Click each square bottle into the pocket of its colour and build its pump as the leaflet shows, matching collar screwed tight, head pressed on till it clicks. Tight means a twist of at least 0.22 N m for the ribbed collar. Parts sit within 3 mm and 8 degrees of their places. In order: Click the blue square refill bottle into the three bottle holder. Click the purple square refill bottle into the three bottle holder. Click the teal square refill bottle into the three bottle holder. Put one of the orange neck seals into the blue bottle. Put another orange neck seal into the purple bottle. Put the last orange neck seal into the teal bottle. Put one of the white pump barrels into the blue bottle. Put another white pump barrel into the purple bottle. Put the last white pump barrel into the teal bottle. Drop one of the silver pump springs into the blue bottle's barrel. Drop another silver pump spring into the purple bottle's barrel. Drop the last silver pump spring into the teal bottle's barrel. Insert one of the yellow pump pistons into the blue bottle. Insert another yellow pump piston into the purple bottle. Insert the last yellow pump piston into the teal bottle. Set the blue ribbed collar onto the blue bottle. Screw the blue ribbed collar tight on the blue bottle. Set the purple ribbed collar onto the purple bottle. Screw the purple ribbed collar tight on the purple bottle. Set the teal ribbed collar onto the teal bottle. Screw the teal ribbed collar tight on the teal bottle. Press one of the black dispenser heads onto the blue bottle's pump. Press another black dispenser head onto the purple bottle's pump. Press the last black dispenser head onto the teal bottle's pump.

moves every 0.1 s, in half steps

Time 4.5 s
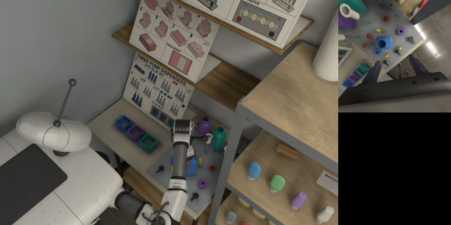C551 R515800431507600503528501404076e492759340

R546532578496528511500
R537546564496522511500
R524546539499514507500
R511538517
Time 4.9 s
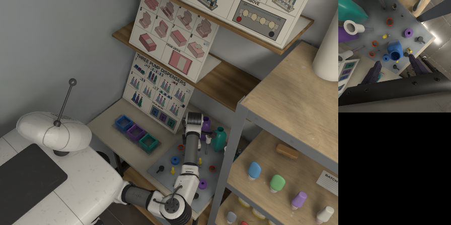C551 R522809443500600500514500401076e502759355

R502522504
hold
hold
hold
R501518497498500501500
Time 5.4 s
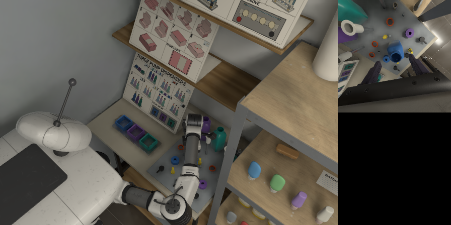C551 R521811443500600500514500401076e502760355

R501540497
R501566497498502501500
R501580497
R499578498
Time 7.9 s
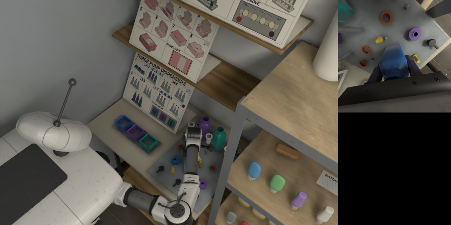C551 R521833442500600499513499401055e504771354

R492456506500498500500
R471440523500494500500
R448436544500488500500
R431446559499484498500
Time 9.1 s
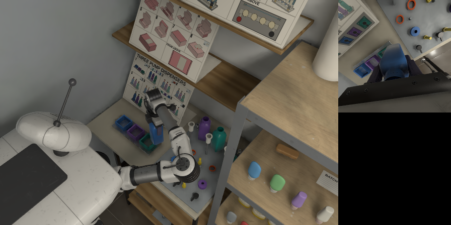C551 R478812479501600499547498411055e511756393

R412490575501480502500
R412492574501480502500
R413492573501480502500
R413494573502480499500
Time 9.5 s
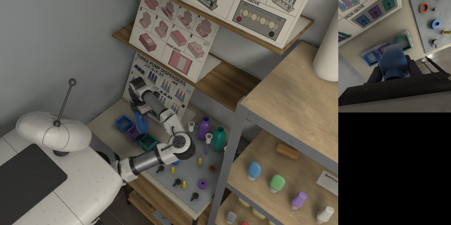C551 R459810494500600498559498419055e508754416

R412496574502480499500
R412502574501480502500
R413510573501480502500
R421528566500482500500
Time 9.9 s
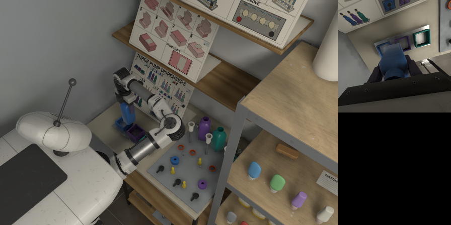C551 R441812510501600499570498429055e500754438

R432542556502484499500
R458546537503490501500
R483540515
R497524504501498502500
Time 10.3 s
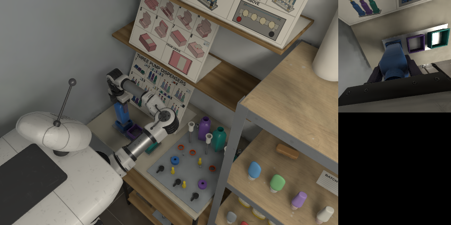C551 R433821516501600499574499433055e494759450

hold
hold
hold
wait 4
R502504499
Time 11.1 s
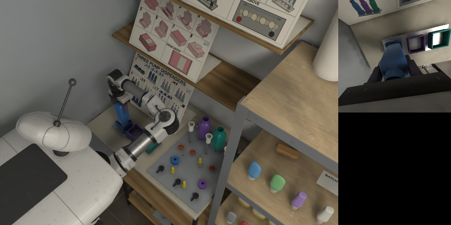C551 R433821516500600499575499434055e494759450

R502508499501498497500
R500514500
R497518499
R499526498
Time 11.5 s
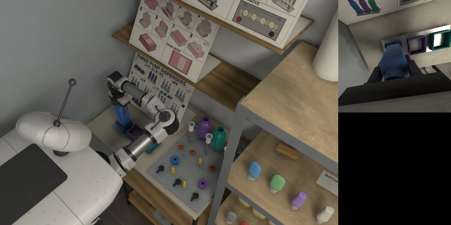C551 R433824516502600500575499434055e494760450

R500534500
R501538502
R501536502
R501526502
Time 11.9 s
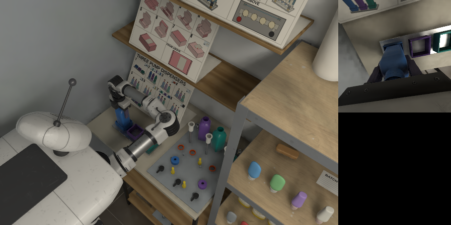C551 R433832516501600499575499434055e494764451

R502518499
R502512499
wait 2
R503508501499500498517
R503504501
R503502501
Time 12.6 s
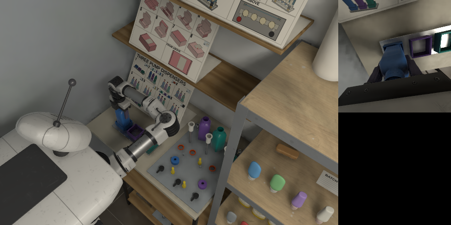C551 R433832516501600499575499434055e495765451

hold
hold
hold
hold
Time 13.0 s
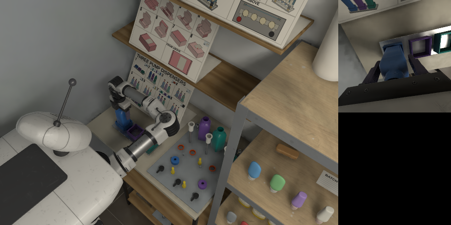C551 R433832516501600499575498434072e495765451

hold
hold
R500478500
R503454501
R504434503502502499500
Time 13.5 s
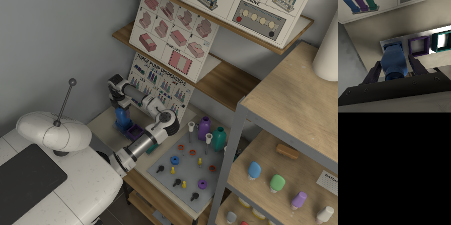C551 R434828516501600499575498434072e494762450

R509422504502504499500
R525420505505506497500e498454479
R544426503506506495479
R568440493510506493500
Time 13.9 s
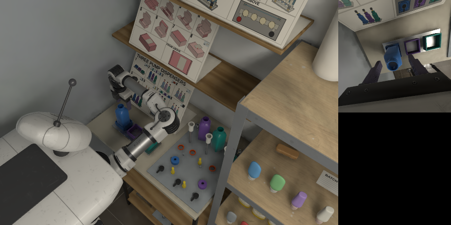C551 R439812517504600503573499432072e494754446

R590454484512504492500e537492436
R604468475511502490500e546516432
R606478471510502488500e544516427
R605486469510500488500e536502419
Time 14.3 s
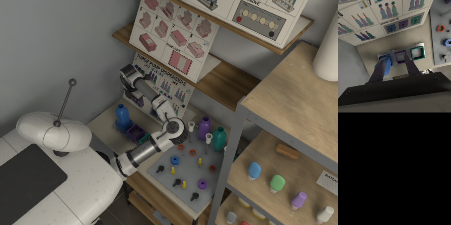C551 R459804512510599511571500430051e503754431

R605490468510500488500e532502417
R605492468510498488500e528504417
R606494467510498488500
R606494467510498488500
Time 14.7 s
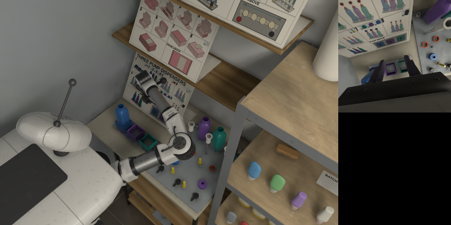C551 R481802506518597518572500431051e509755413

R605496465511498490500
R605498465511498490500
R606498467510500488500
R605500469510500488500
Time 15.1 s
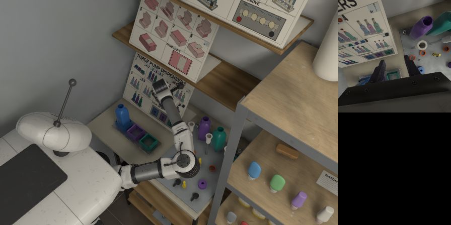C551 R504801499525593526573500432051e512758396

R606504471511498490500
R607510473511498490500
R606516476510498488500e498516447
R597528485509498491500
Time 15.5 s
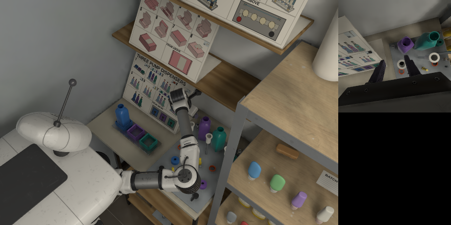C551 R526803493531589533574499433051e512763384

R587538494507500492500
R562540503
R533532508
R511518508
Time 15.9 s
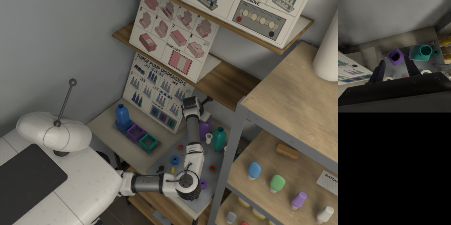C551 R540811493533587536574499433051e513768382

hold
hold
R499500498
hold
hold
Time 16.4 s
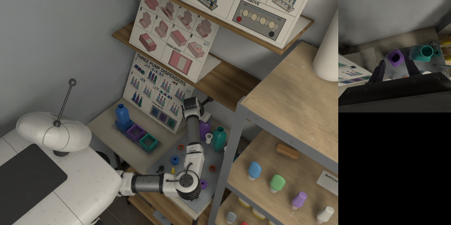C551 R540812493534587536574499433051e513769382

R504510504
R508520507
R510528511
R511528513
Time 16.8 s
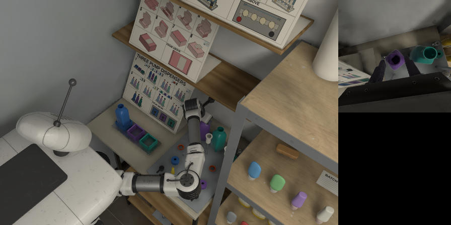C551 R542816495534587536574499433051e514770383

R510520511502498499500
R505514506
hold
hold
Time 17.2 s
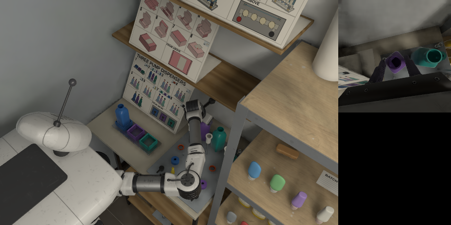C551 R543818496534587537575499434051e514772384

hold
R500500500500500500460
R500500500500500500460
R500500500500500500460
R500500500500500500460
R500500500500500500466
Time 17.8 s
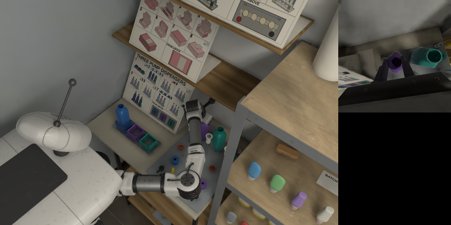C551 R543818496534587537575499434033e514772384

hold
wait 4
R500480500
R496456502504500498500
R486426503511500490500
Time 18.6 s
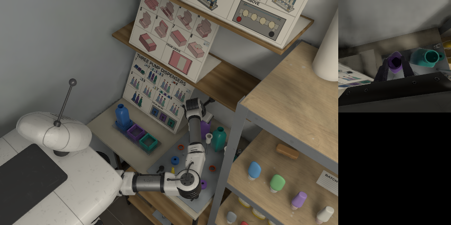C551 R542814496534586538575499434033e514770384

R472408503518498482500
R458402505520494481500e489470470
R447406506519494484500e490474476
R434414506514492488500
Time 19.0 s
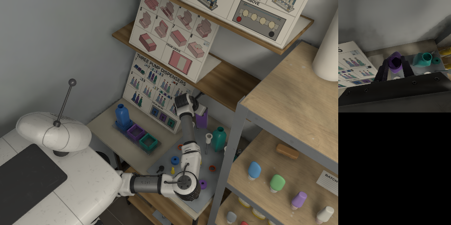C551 R534794497543576550577499436033e512764379

R425424502510490493500
R413442501502486499500
R404460501496484504500
R396480503489486510500
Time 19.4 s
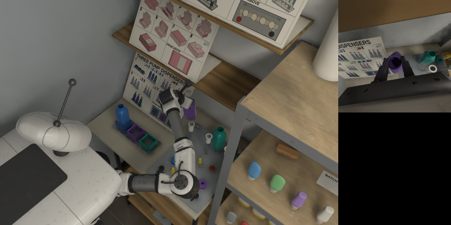C551 R516782498539573555582499443033e510757378

R390496504485488514500
R389512506482492518500
R391522506480496519500
R394530506479500517500e506498571
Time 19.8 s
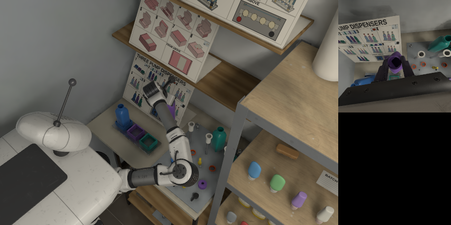C551 R493783498527583548585502448033e509750387

R394532506481504516500e508512583
R396536507483508515500e501504582
R399538508485514514500e493490580
R403540506489524510500e490502592
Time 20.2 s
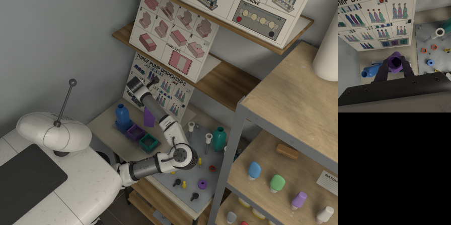C551 R472790500520591535581504442033e509751404

R407544506494532505500e482500598
R422546506498544496500e470482596
R439542504501554488500e463484599
R460534500505556484500e459488592
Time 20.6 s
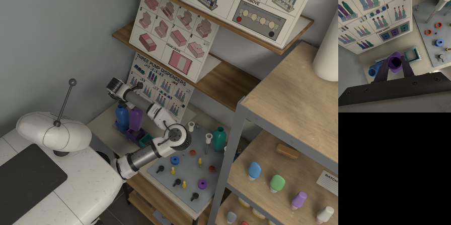C551 R455799500532591525560501420033e503749425

R477526498506550481500
R489524496504534487500
R495524498503518492500
R500516500
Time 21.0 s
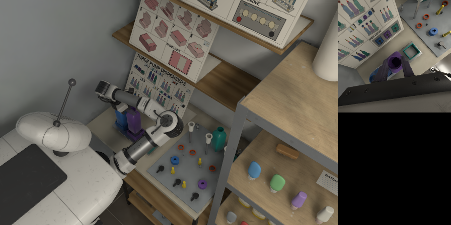C551 R452804500546587518538499407033e497746436

hold
hold
hold
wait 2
R498500501
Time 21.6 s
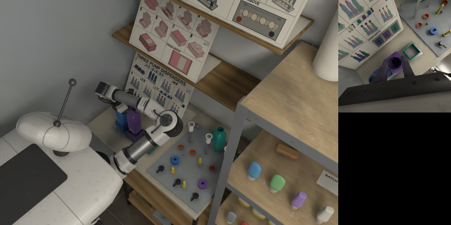C551 R452806500547586518537499407033e497746436

hold
hold
R500500500500502500500
hold
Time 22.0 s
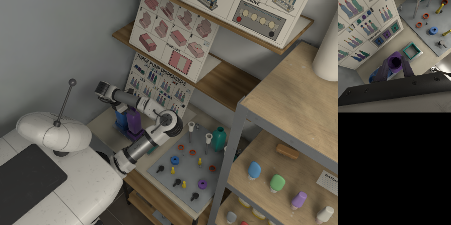C551 R452806500547586518536499407033e497746437

hold
R500504500
R500508500499498498500
R498514501
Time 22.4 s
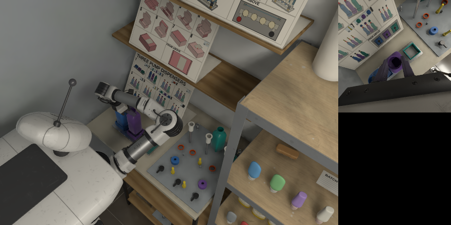C551 R452807500548586517537499407033e496746437

R498518501
R500526500
R500534500
R499538498
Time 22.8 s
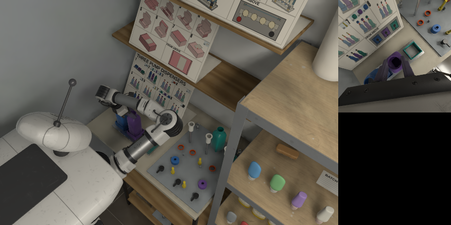C551 R451813500548586517537498407033e497748439

R500536500
R500526500
R500516500
R500512500
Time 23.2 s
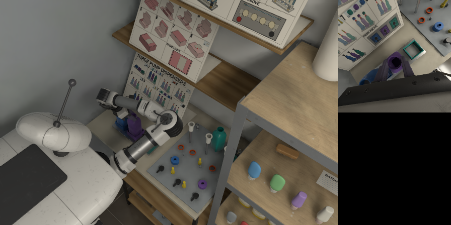C551 R451817500548586518537499407033e497750440

hold
hold
R500508500498500501515
R500506500
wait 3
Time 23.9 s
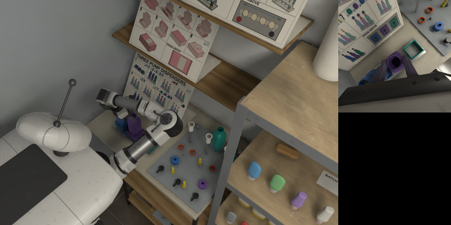C551 R451817500548586517537498407048e497750440

hold
R500498500
hold
hold
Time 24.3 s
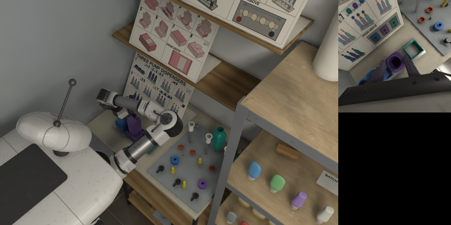C551 R451817500548586517537498407048e497750440

R502484499
R504466498
R518448495500498500500
R536440491
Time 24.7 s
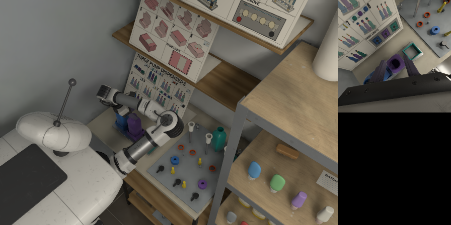C551 R454809500548586518538498407048e497747437

R563444482500496500500e529490429
R582456477499496503528
R596470472499496503500
R599480470
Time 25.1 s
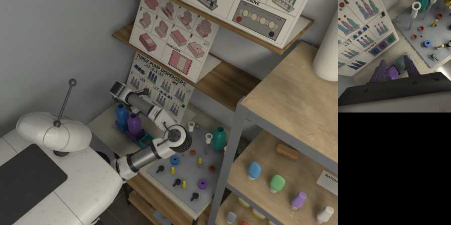C551 R471801495546587518540498408048e504747419

R601488469500498500500
R601492469500498500500
R601496469500498500500
R601498469500498500500
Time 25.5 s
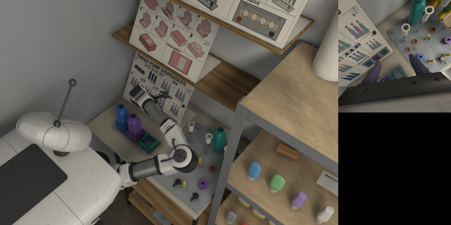C551 R493799488545587519542499409076e509751400

R601500469498498501500
R604500470498498501500e508532431
R602502471501498502500
R602504471501498502500
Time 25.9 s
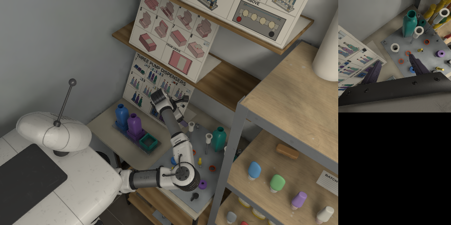C551 R514800482543588520543499410076e511757385

R600506472500498500500
R600508472500498500500
R601516474500498500500
R600522477500498500500
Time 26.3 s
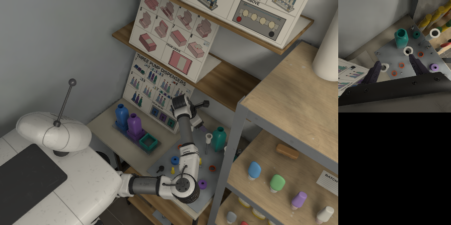C551 R536802477542588520545499411076e511762376

R593534485500498500500
R583542492
R557540498
R530532503
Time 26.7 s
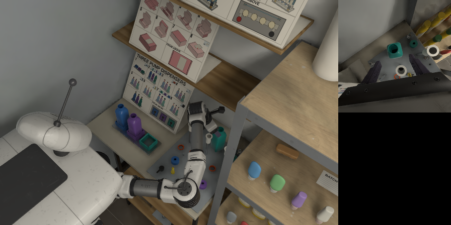C551 R551810475542589521546499411076e512768374

R511518504
hold
hold
hold
hold
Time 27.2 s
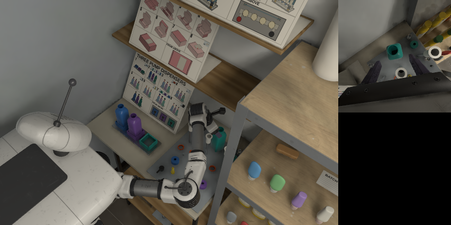C551 R552812475542588521545499411076e512769375

R506518504496500506500
R515540508491500513500
R524564512488500521500e514532545
R528578515488500526500e514544549
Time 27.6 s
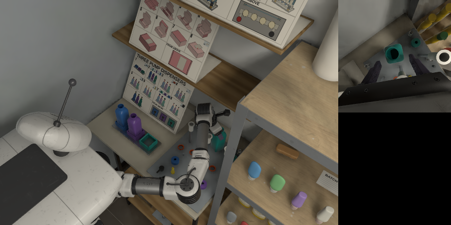C551 R555821477531594515546499411076e513772380

R527574513488500524500
R521560510489500519500
R513538507493500513500
R509524504497500508500
